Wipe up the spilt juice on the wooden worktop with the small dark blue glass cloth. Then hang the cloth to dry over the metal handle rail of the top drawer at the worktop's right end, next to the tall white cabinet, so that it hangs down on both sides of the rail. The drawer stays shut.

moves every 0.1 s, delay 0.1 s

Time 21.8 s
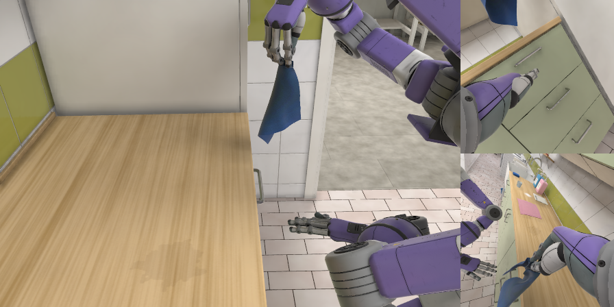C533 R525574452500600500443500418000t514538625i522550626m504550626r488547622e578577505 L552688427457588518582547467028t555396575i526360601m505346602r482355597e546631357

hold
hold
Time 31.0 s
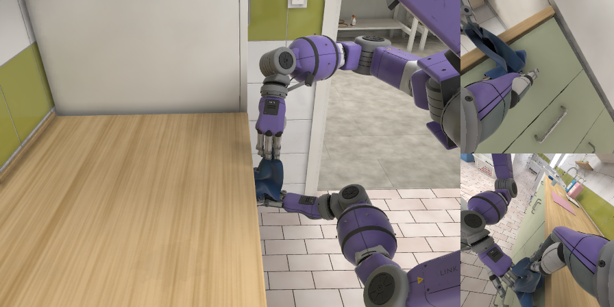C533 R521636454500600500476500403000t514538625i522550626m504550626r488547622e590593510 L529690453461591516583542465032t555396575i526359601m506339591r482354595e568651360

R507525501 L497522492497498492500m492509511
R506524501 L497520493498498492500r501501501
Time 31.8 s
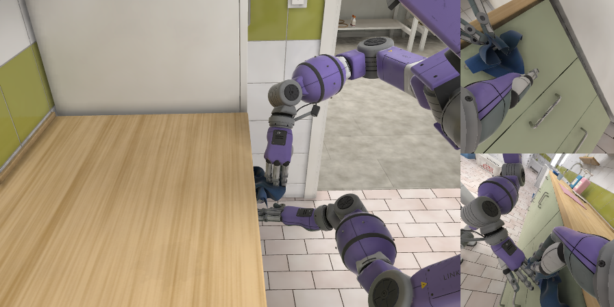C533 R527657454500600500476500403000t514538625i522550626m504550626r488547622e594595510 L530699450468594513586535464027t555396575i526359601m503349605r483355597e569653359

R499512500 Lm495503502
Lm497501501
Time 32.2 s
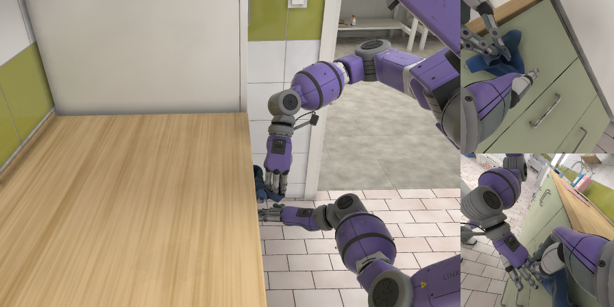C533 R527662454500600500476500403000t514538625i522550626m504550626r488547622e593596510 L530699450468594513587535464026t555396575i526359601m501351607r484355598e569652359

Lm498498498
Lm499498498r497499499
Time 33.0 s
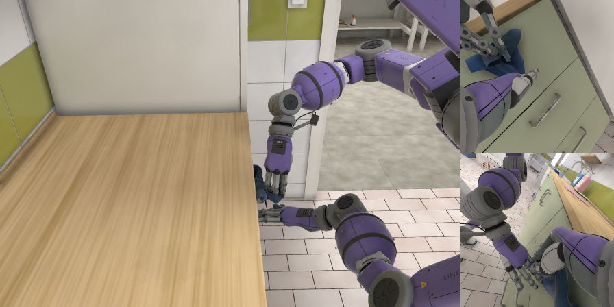C533 R527662454500600500476500403001t514537624i521553626m504555625r487555623e593596510 L530700450468594513587534464026t555396575i526359601m502350606r484355598e570653359

Rt500486500i500516498m500515500r501510498 Lm501493492
R501500500i500507499m500508500r500506499 Lm501492490r496500499
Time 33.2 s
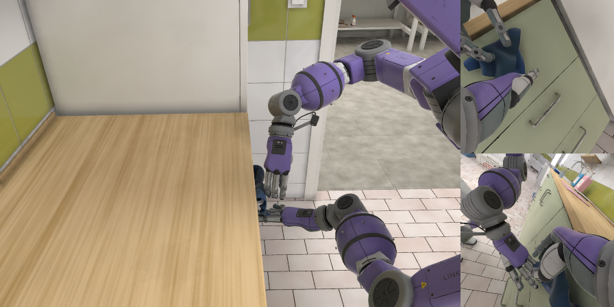C533 R527662454500600500476500403035t515521625i521571627m504570625r487573623e593596510 L530700450468594512587534464027t555396575i526359601m503349606r483355597e570653359

R506497500i500502499 Lm501495493
R511494500r500503500 Lm501495492r496498496
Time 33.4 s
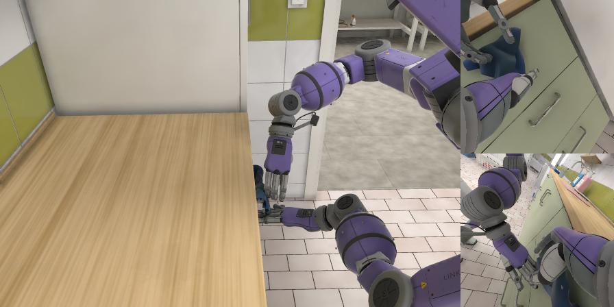C533 R527662454500600500476500403046t515516625i521578626m504576626r487576621e593596510 L530700450469594512587534464027t555396575i526359601m504349605r483355598e570653359

R515492501 Lm500494492r498498496
R515491501 Lm500494493r498497495
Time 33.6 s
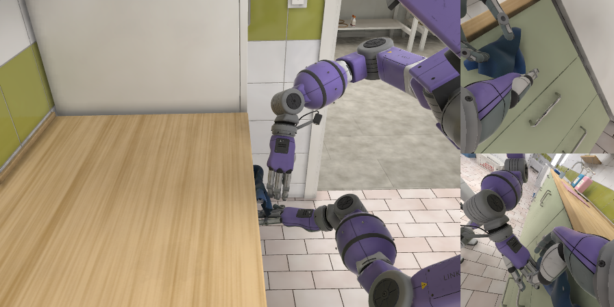C533 R529661454500600500476500403048t515515625i521578625m504578626r487579621e595595511 L530700450468594513587534465027t555396575i526359600m505349604r481357600e570653359

R513489501 Lm499494493r499499497
R511486502 Lm499495493r499499496
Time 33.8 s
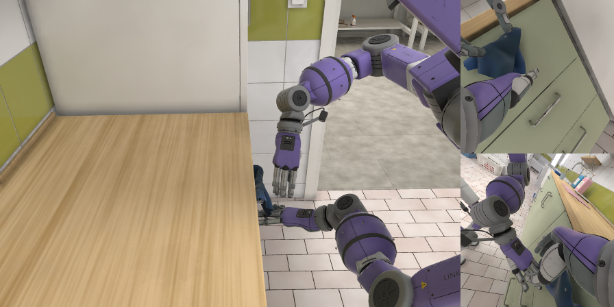C533 R533659454500600500476500403048t515515625i521578625m504578626r487579621e598593511 L530700450469594512587534465027t555396575i526359600m505348603r481357600e570653359

R506477504 Lm499494493
R501468507 Lm499495494r500498495
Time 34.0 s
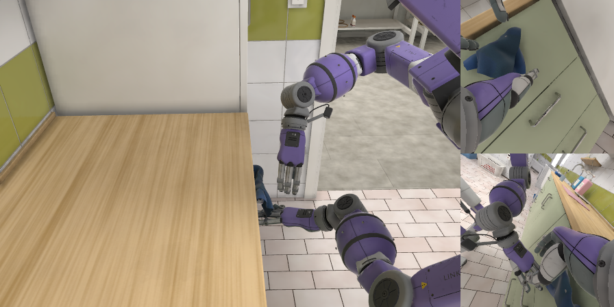C533 R535656455500600500476500403048t515515625i521578625m504578626r487579621e601590512 L530700450469594512587534465028t555396575i526359600m505348603r481357600e570653359

R498462509 Lm498496495r500496493
R496459510 Lm498495493
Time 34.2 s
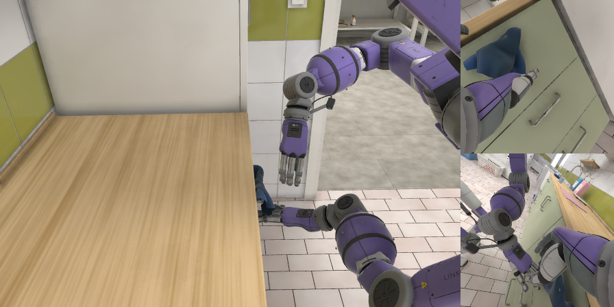C533 R536649456500600500476500403048t515515625i521578625m504578626r487579621e603588512 L530700450468594512587534465028t555396575i526359600m505348603r481356597e570653359

R495456511 Lm498494493r500496495
R496458510 Lm498493493r500495495
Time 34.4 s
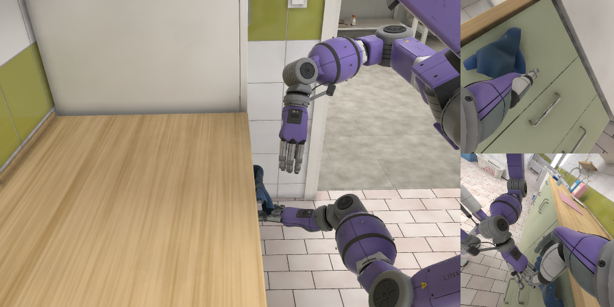C533 R535640458499600500476500403048t515515625i521578625m504578626r487579621e605587512 L530700450469594513587534465028t555396575i526359600m505348602r482355594e570653359

R497467508
R497476505 Lm497495493r500500501
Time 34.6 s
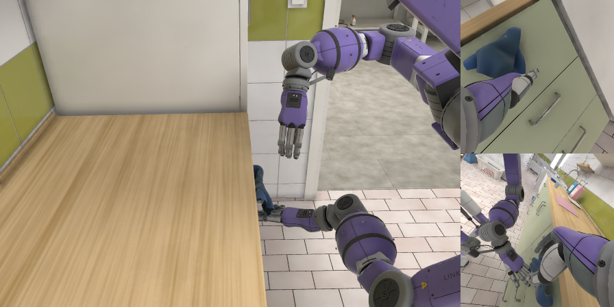C533 R535631460499600500476500403048t515515625i521578625m504578626r487579621e605586512 L530700450469594512587534465028t555396575i526359600m505347602r482354593e570653359

R498488503 Lr499500502
Lr499500502
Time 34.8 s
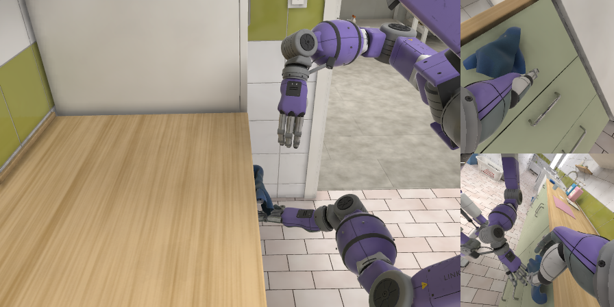C533 R534626462500600500476500403048t515515625i521578625m504578626r487579621e605586512 L530700450469594512587534465029t555396575i526359600m506346602r482353593e570653359

Lm497495492r499500501
Lm497496494
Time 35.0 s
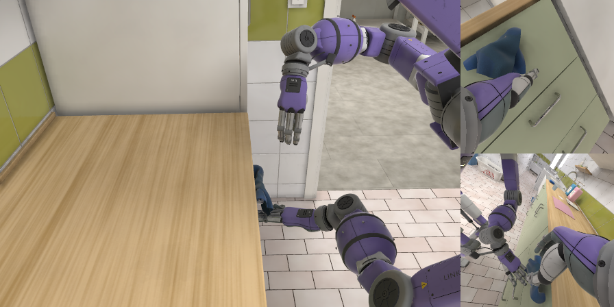C533 R534625462500600500476500403048t515515625i521578625m504578626r487579621e604586512 L530700450468594512587534465028t555396575i526359600m505347602r483354596e570653360

Lm497495492
Lm497495493r498500500
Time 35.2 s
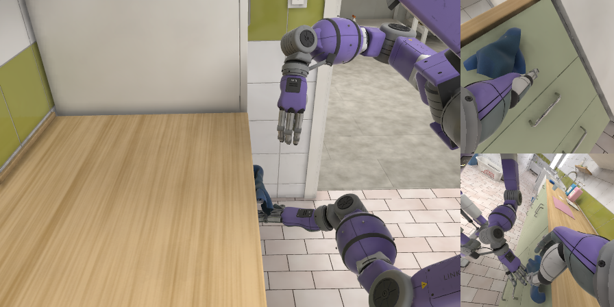C533 R534625462500600500476500403048t515515625i521578625m504578626r487579621e604586512 L530700450468594512587534465028t555396575i526359600m505347603r483354597e570653360

R498501500
Lm497494491
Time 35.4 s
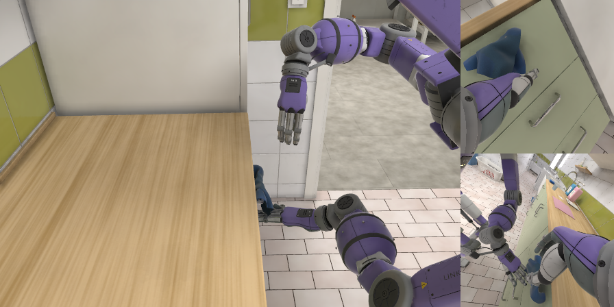C533 R534625462500600500476500403048t515515625i521578625m504578626r487579621e604586512 L530700450468594513587534465028t555396575i526359600m505347603r483355597e570653360

hold
Lm497495492
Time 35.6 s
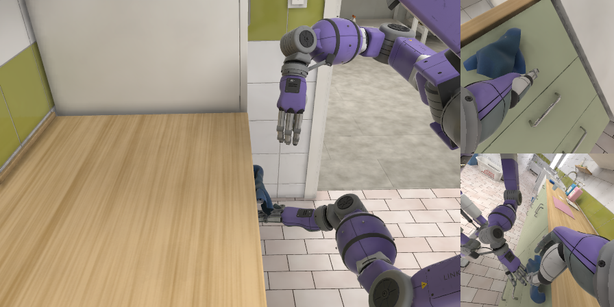C533 R534625462500600500476500403048t515515625i521578625m504578626r487579621e604586512 L530700450468594513587534464028t555396575i526359600m505347603r483355597e570653360

Lm497494490
Lm497495491r498501501
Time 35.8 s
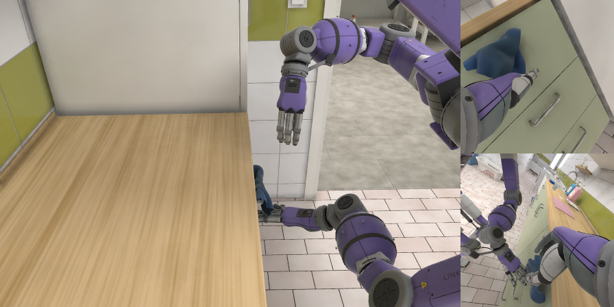C533 R534625462500600500476500403048t515515625i521578625m504578626r487579621e604586512 L530700450468594513587534464028t555396575i526359600m505347602r482355597e570653359

L499500499m497494490
L506501499m497494490
